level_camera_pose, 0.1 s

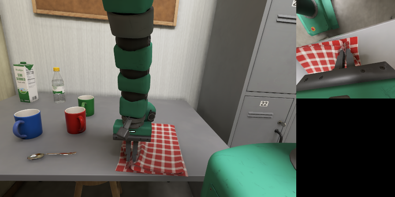R -29 335 412, 0 100 0, -100 0 -2, 7. Camera 362, 2 31 95, 100 -8 0
R493584353500600500400500498007

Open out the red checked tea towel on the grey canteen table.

R493580353500600500400500498004
